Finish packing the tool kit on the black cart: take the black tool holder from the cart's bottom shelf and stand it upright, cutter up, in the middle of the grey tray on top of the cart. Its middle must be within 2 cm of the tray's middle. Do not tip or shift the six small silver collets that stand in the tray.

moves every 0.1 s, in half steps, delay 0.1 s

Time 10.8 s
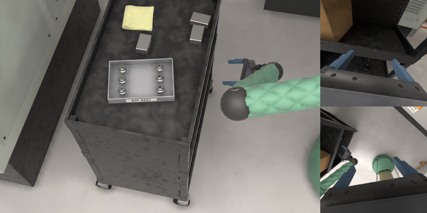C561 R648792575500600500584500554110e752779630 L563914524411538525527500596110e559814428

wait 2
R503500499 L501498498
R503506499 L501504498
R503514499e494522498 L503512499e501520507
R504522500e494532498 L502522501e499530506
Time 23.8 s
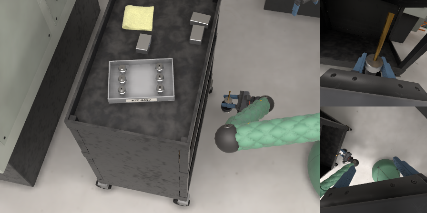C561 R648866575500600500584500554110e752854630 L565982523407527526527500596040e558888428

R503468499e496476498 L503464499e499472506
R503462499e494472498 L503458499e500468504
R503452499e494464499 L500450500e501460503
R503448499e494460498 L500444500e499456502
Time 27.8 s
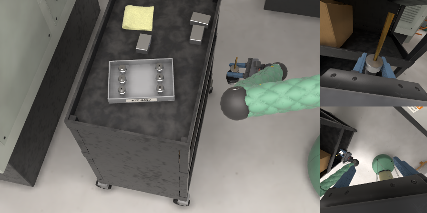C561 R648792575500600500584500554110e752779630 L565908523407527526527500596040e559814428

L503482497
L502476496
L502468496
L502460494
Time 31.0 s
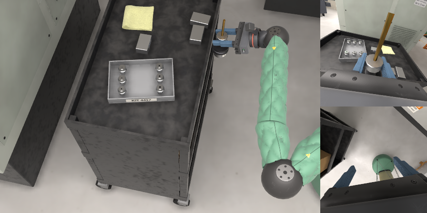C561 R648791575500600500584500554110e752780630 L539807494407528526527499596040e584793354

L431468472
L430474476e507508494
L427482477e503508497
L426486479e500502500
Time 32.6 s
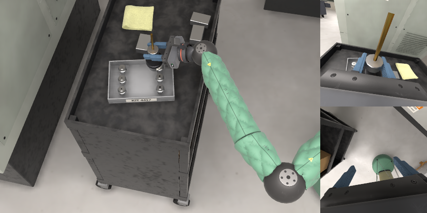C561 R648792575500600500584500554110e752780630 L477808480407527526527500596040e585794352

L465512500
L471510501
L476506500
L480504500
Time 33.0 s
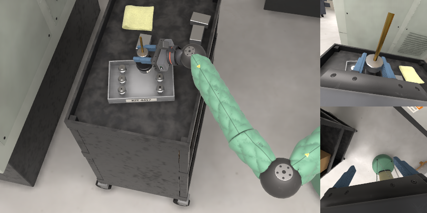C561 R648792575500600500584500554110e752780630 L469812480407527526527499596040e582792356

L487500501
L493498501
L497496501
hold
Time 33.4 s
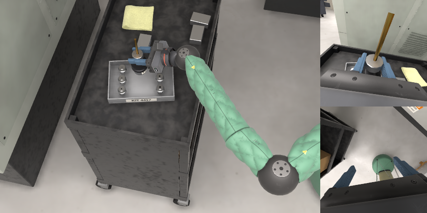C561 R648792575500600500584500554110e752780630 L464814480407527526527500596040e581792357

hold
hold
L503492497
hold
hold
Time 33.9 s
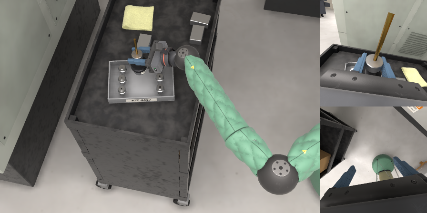C561 R648792575500600500584500554110e752780630 L464814480407527526527500596040e581792358

L505490498
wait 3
L502496501
L502502501
L502512501
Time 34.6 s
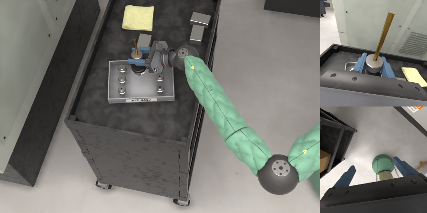C561 R648792575500600500584500554110e752780630 L464814480407527526527500596040e581792358

L502518501
L502524501
L502528501
L502534501
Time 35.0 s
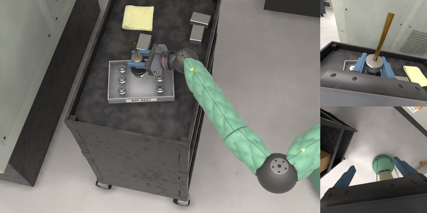C561 R648792575500600500584500554110e752780630 L463820481407527526527499596040e580792358

L504534502
L504530500
L504524500
L503522499
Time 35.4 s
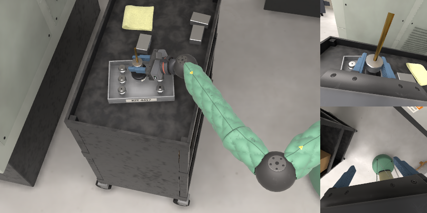C561 R648792575500600500584500554110e752780630 L463829481407527526527500596040e579791360

L502516501
L503510499
L504502500
hold
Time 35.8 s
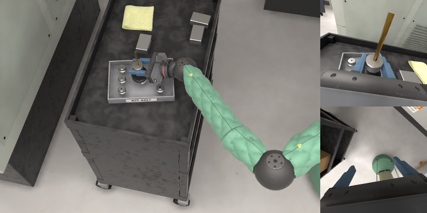C561 R648792575500600500584500554110e752780630 L463834481407527526527500596040e579791361

hold
L503492497
hold
hold
L504494500
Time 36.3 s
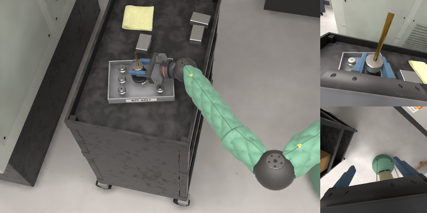C561 R648792575500600500584500554110e752780630 L463834481407527526527500596040e579791361

hold
L504496500
hold
L503496499
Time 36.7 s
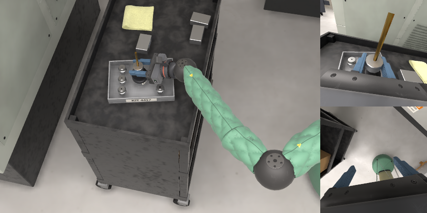C561 R648792575500600500584500554110e752780630 L463835481407527526527500596040e579791361

L503496499
L504496500
L505496498
L505496498
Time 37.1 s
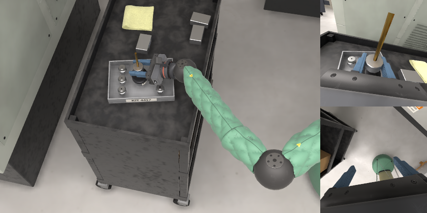C561 R648792575500600500584500554110e752780630 L463836481407527526527500596040e578791361

L503496499
L503498499
L503492499
hold
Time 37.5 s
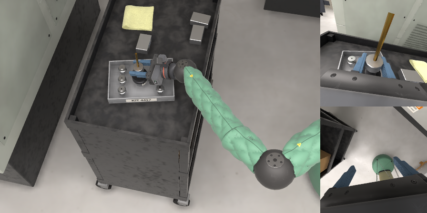C561 R648792575500600500584500554110e752780630 L463836481407527526527500596040e578791361

hold
hold
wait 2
L504494500
hold
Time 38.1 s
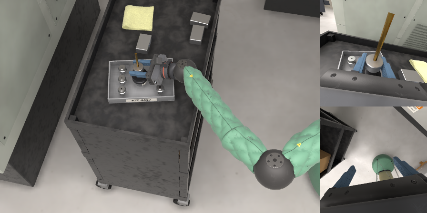C561 R648792575500600500584500554110e752780630 L463836481407527526527500596040e578791361

L504496500
L503498499
hold
hold
hold
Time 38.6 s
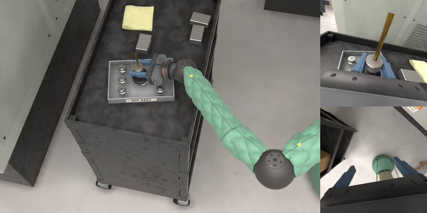C561 R648792575500600500584500554110e752780630 L463836481407527526527500596040e578791361

L503494499
hold
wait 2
L503496499500500500540
L503496499500500500540
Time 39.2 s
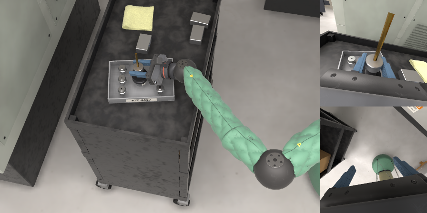C561 R648792575500600500584500554110e752780630 L463836481407527526527500596040e578791361

L503496499500500500540
L503496499500500500540
L503496499500500500529
hold
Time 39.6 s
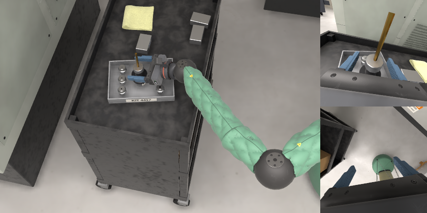C561 R648792575500600500584500554110e752780630 L463836481407527526527499596080e578791361

hold
hold
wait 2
L504494500
L510496498
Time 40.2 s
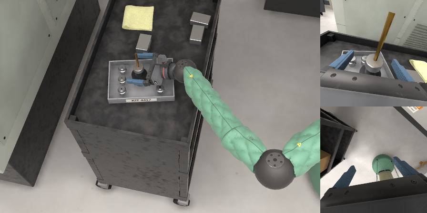C561 R648792575500600500584500554110e752780630 L463836481407527526527499596110e578791361

L515496496
L526492491
L537486490
L546482489
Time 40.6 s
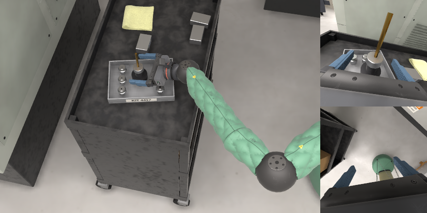C561 R648792575500600500584500554110e752780630 L467836480407527526527499596110e580791359

L552480485
L559478484
L564476482
L570476480
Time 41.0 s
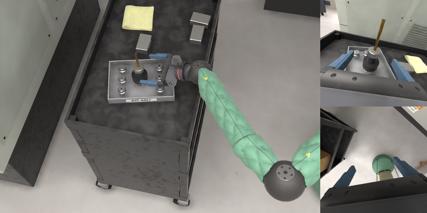C561 R648792575500600500584500554110e752780630 L478832477407527526527499596110e585792353

L572476479e526510470
L572474479
L572474481
L572476479
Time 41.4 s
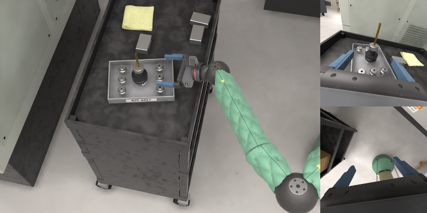C561 R648792575500600500584500554110e752780630 L493827472407527526527499596110e592793344

L573474482
L572474479e530510471
L572476479
L567478481
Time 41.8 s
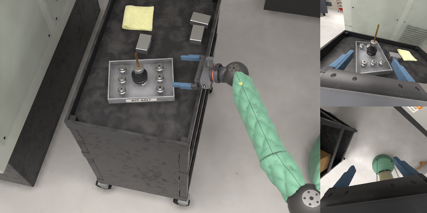C561 R648791575500600500584500554110e752780630 L508823468407527526527499596110e600794336

L559482484
L549482487
L542486490
L529488493
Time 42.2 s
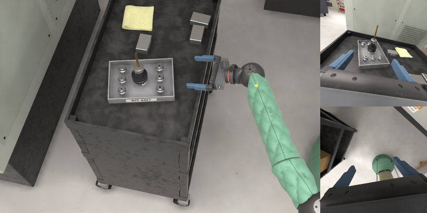C561 R648792575500600500584500554110e752780630 L520820465407527526527499596110e607795330

L517492496
hold
hold
L503496499
hold
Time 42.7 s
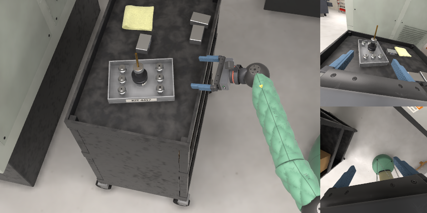C561 R648792575500600500584500554110e752780630 L523819464407527526527499596110e608795329

hold
hold
hold
L504496502
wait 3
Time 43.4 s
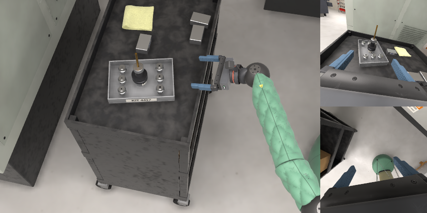C561 R648792575500600500584500554110e752780630 L523819465407527526527499596110e608795329

hold
hold
hold
hold
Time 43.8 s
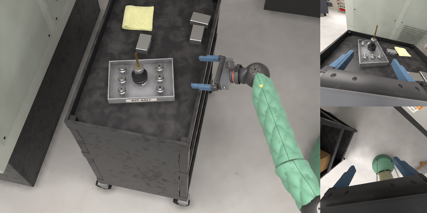C561 R648792575500600500584500554110e752780630 L523819465407527526527499596110e608795329

hold
hold
hold
hold
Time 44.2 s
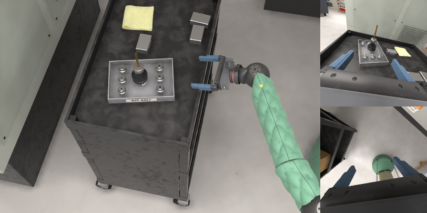C561 R648792575500600500584500554110e752780630 L523819465407527526527499596110e608795329

done
